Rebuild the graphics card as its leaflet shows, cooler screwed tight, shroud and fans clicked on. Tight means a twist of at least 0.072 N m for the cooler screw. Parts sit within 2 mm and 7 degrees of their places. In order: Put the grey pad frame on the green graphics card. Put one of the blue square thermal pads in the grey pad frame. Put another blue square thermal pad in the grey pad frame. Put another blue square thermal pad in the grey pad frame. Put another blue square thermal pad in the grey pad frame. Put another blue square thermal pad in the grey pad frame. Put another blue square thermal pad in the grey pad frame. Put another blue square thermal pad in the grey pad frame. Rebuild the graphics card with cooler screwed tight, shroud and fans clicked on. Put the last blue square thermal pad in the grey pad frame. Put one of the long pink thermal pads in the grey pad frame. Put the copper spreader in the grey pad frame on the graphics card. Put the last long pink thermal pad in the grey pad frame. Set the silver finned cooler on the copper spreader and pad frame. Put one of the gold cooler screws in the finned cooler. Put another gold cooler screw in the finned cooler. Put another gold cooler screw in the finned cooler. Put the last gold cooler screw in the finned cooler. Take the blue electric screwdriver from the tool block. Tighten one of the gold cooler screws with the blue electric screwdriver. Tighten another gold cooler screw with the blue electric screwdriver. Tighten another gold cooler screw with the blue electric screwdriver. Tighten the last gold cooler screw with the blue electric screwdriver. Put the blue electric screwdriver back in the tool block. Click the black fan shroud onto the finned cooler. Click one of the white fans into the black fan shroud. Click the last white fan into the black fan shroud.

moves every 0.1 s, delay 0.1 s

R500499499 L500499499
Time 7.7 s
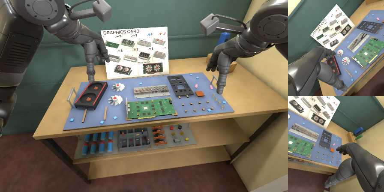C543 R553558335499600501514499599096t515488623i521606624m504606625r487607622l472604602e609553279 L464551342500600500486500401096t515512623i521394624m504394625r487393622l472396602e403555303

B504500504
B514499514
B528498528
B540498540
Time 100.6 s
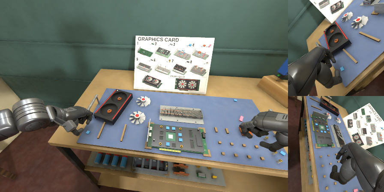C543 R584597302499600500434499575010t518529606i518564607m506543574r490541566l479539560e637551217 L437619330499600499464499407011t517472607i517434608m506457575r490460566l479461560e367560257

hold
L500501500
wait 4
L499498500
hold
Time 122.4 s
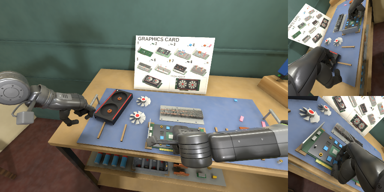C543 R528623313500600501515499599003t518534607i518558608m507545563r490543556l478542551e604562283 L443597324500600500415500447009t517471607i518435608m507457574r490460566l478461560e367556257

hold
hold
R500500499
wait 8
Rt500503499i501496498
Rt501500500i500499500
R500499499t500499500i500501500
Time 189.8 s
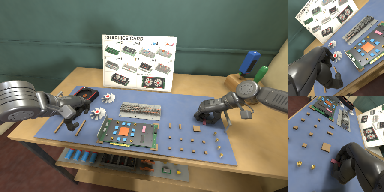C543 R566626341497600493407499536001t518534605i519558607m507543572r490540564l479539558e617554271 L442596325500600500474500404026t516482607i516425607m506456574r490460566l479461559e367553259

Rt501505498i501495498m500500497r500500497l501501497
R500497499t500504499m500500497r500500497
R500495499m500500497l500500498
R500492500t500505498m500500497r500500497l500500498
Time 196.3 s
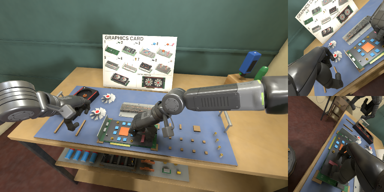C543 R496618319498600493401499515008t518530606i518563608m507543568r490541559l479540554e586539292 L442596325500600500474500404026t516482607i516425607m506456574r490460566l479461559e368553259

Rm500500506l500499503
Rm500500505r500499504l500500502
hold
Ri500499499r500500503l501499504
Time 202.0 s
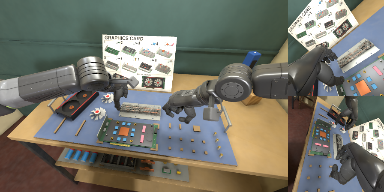C543 R535594323498600500422498563007t518531607i518563608m507543574r490540566l479539560e614519264 L483595352500600499483499402060t515490624i521415626m504414625r487414621l473412610e403554303

R543502503500514499500e530528477 L537529523501497500500
R530506502500511499500e518516484 L523535515
R517506500e507505492 L511534507501498499500
R506503499500502499500e502500497 L503527502
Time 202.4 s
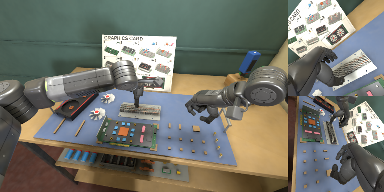C543 R548596324499600500433499574007t518531607i518563608m507543574r490540566l479539560e622527257 L494608359499600500486500401061t515491624i521414626m504414625r487414621l473412610e414560308

L499517500i500501500
hold
R499499500500500500500
hold
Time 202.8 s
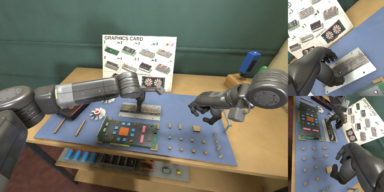C543 R549596324499600500433499574007t518531607i518563608m507543574r490540566l479539560e622527256 L494612360500600500486500401061t515491624i521415626m504414625r487414621l473412610e415562308

R499499499
hold
hold
R499499499
R498499499 L499498499
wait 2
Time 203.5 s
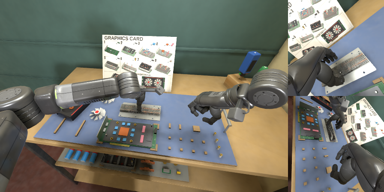C543 R548596325499600500433499574007t518531607i518563608m507543574r490540566l479539560e622527257 L494612360500600500486500401061t515491624i521415626m504414625r487414621l473412610e415562308

L499499499
hold
L499501499
L499505499
L499510500
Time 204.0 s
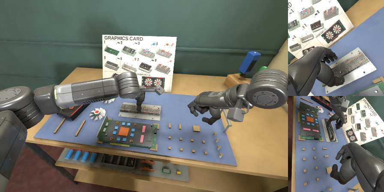C543 R548596325499600500433499574007t518531607i518563608m507543574r490540566l479539560e622527257 L494613360500600500486500401061t515491624i521415626m504414625r487414621l473412610e415563308

L499513500500501500500
L499513499
L499510499
L499507500
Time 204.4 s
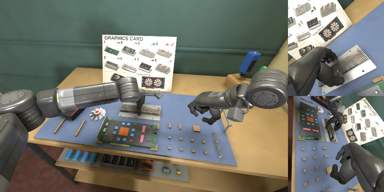C543 R548596325499600500433499574007t518531607i518563608m507543574r490540566l479539560e622527257 L494618360500600500485500401061t515491624i521415626m504414625r487414621l473412610e415565308

L499505499
L499503499
hold
hold
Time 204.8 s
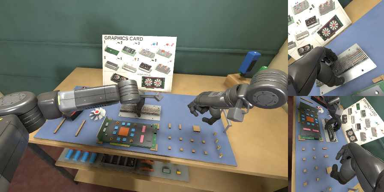C543 R548596325499600500433499574007t518531607i518563608m507543574r490540566l479539560e622527257 L494620360500600500485500401061t515491624i521415626m504414625r487414621l473412610e415566307

Lt500496500i500503500m500503500r500504500l500501500
Lt500495500i500505500m500505500r500505500l500503500
Lt500495500m500505500r500505500
Lt500496500i500505500m500505500r500505500l500503500
Lt500496500i500505500m500505500r500505500l500503500
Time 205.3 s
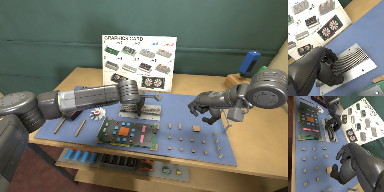C543 R548596325499600500433499574007t518531607i518563608m507543574r490540566l479539560e622527257 L494620360500600500485500401051t515486624i521420626m504420625r487420621l473415610e415566307

Lt500496500i500505500m500505500r500505500l500503500
Lt500496500i500505500m500505500r500505500l500503500
Lt500496500i500506500m500505500r500505500l500503500
Lt500501500i500506500m500505500r500505500l500503500
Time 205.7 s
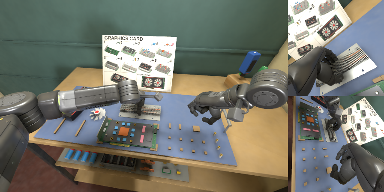C543 R548596325499600500433499574007t518531607i518563608m507543574r490540566l479539560e622527257 L494620360500600500485500401041t515483624i521426626m504426626r487426621l473420610e415566307

Lt500499500i500502500m500501500r500503500l500505500
Lt500491499i500504499m500501499r500501500l500509500
Lt501482497i500506498m500502499r500501500
Lt501480496i500509498m500504499
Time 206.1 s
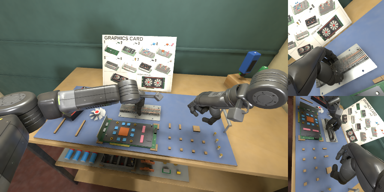C543 R548596325499600500433499574007t518531607i518563608m507543574r490540566l479539560e622527257 L494620360500600500485500401040t515482624i521427626m504426625r487427622l472428610e415566307

Lr501502500
Lt501481496i500511498m500506499r501503499l500502500
L500497500
L500494499
L500491499
L500487499
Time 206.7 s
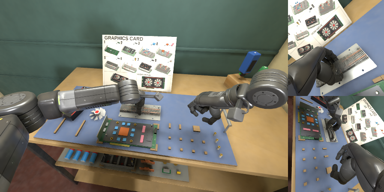C543 R548596324499600500433499574007t518531607i518563608m507543574r490540566l479539560e622527257 L494619360500600500486500401039t516481624i521427625m504427625r488427621l472431610e414566307

L499485499
L500484499
L500488500
hold
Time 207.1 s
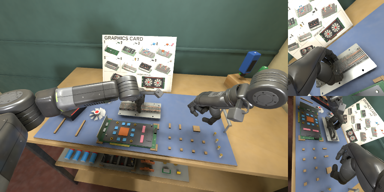C543 R548596324499600500433499574007t518531607i518563608m507543574r490540566l479539560e622527257 L494614360500600500486500401039t516481624i521427625m504427625r488427621l472431610e414564308

L499498499
hold
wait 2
L499493499500501500500
L499488498500503500500
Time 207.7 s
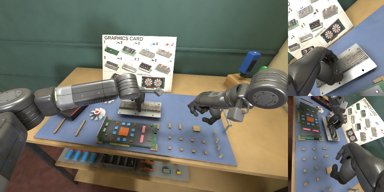C543 R548596324499600500433499574007t518531607i518563608m507543574r490540566l479539560e622527257 L494614360500600500485500401039t516481624i521427625m504427625r488427621l472431610e414563308

L499486498500509500500
L499489497500515500500
L498490495500522500500e485493494
L497490493500527500500e482492493
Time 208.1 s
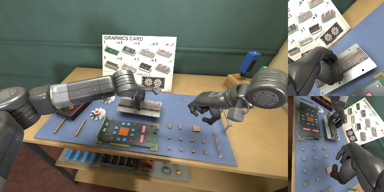C543 R548596324499600500433499574007t518531607i518563608m507543574r490540566l479539560e622527257 L493610359500600500467500406039t516481624i521427625m504427625r488427621l472431610e410561306

L496491490500529500500e480493491
L495493489500530500500
L495493488500530499500
L495495488500530499500
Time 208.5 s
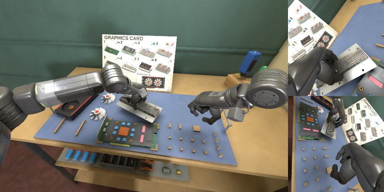C543 R548596324499600500433499574007t518531607i518563608m507543574r490540566l479539560e622527257 L493607355499600500436499423039t516481624i521427625m504427625r488427621l472431610e403559303

L496497488500529500500
L496498488500529500500
L496498488500530500500
L495498488500530500500
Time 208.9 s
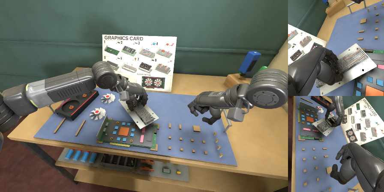C543 R548596324499600500433499574007t518531607i518563608m507543574r490540566l479539560e622527257 L491607350500600500411500454039t516481624i521427625m504427625r488427621l472431610e401561301

L495498488500530500500
L496498487500530500500e506503503
L496498487500530500500e508502505
L496498488500530500500e510502506
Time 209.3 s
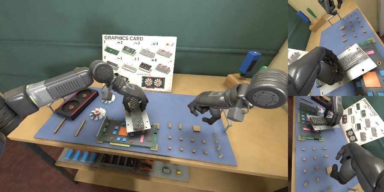C543 R548596325499600500433499574007t518531607i518563608m507543574r490540566l479539560e622527257 L490607345500600500400500494039t516481624i521427625m504427625r488427621l472431610e402562302

L495499488500530500500
L495498488500530500500
L496498487500530501500
L496498487500530501500
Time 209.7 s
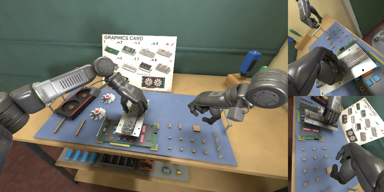C543 R548596324499600500433499574007t518531607i518563608m507543574r490540566l479539560e622526257 L487607340500600500408500539039t516481624i521427625m504427625r488427621l472431610e407564304

L496499488500530500500
L495499488500530500500e516498508
L495499487500529500500e516497507
L496498487500529501500e516497507
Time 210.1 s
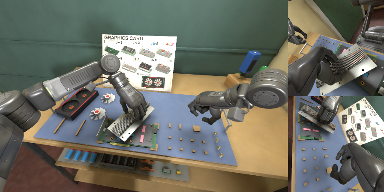C543 R548596324499600500433499574007t518531607i518563608m507543574r490540566l479539560e622526256 L486607335500600500428500569039t516481624i521427625m504427625r488427621l472431610e413564307

L496497487500529501500e517498507
L496498488500530501500e517498507
L496498489500530500500e516497505
L495500488500530500500e514493505
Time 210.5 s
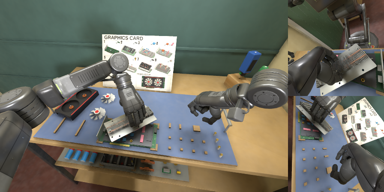C543 R548596324499600500433499574007t518531607i518563608m507543574r490540566l479539560e622526256 L484606331500600501461499592039t516481624i521427625m504427625r488427621l472431610e419563309

L496502488500529500500e512486505
L496504489500529500500e513482506
L497505493500526500500e513482505
L498505495500521500500e512485504
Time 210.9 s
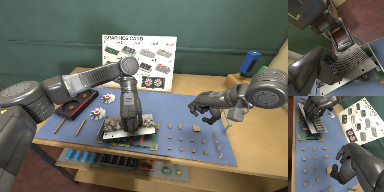C543 R548596324499600500433499574007t518531607i518563608m507543574r490540566l479539560e622527257 L482609327500600501504499600039t516481624i521427625m504427625r488427621l472431610e423557311

L499507497500512500500e509491503
L499508498500505500500i499511498m501506498r499502500e505496502
L499506499e502499501
hold
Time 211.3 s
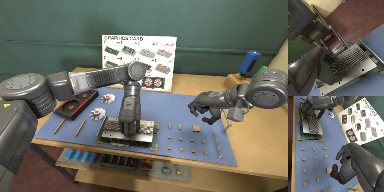C543 R548596324499600500433499574007t518531607i518563608m507543574r490540566l479539560e622527257 L482612326500600500516500599039t516481624i521427626m504427625r487427621l472431610e425555312

hold
hold
L499498499500501500500
L500499499500502501500
L500500499
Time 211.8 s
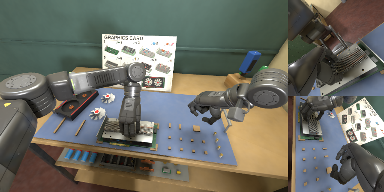C543 R548596324499600500433499574007t518531607i518563608m507543574r490540566l479539560e622526256 L482612326500600500516500599039t516481624i521427626m505427625r487427622l472431610e426555312

L500502499
L499503499
L499504499
L499504499
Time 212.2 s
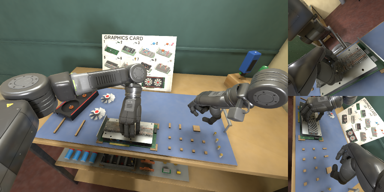C543 R548596324499600500433499574007t518531607i518563608m507543574r490540566l479539560e622526256 L482614326499600500517500599039t516481624i521427626m505427625r487427622l472431610e426556312

L499505499
L499504499
hold
hold
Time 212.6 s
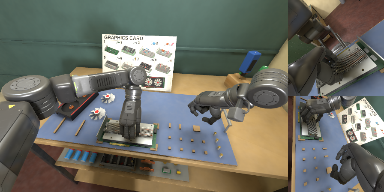C543 R548596324499600500433499574007t518531607i518563608m507543574r490540566l479539560e622526256 L482616326499600500517500599039t516481624i521427626m505427625r487427622l472431610e426557312

Lt500482496i500510498m500505499
L500500499t500491498i500505499m500502499r500501500
Lt500501500i500499500m500499500r500499500
Ll500499500
Lt500501500i500498500m500498500r500498500l500498500
Lt500502500i500498500m500498500r500497500l500497500
L499499499t500503500i500497500m500497500r500496500l500496500
Lt499508500i500491500m500492500r500491500l501489500
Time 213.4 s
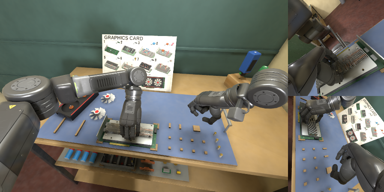C543 R548596324499600500433499574007t518531607i518563608m507543574r490540566l479539560e622526257 L482616326499600500517500599047t516485624i521423626m504424625r487423622l472427610e426557312

Lt499505500i500492500l501488500
Li500495500
Lr501498500l500495499
hold
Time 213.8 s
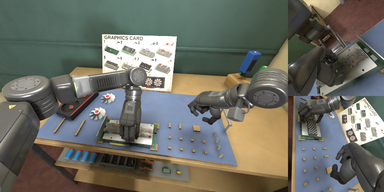C543 R548596324499600500433499574007t518531607i518563608m507543574r490540566l479539560e622526257 L482616326499600500517500599058t515490624i521417626m504417625r488416622l473415609e426557312

hold
L499496499
L499492499
L499487499
L500484499e502488501
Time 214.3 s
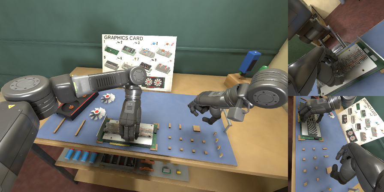C543 R548596324499600500433499574007t518531607i518563608m507543574r490540566l479539560e622526257 L482614326499600500517500599058t515490624i521417626m504417625r488416622l473415609e426556312

L500486499e502487501
Le502491500
hold
hold
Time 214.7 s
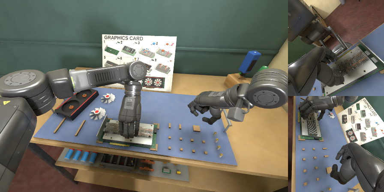C543 R548596325499600500433499574007t518531607i518563608m507543574r490540566l479539560e622526257 L482611326499600500517500599058t515490624i521417626m504417625r488416622l473415609e426552312

hold
hold
R500498499
R503497497500496500500 L499495499
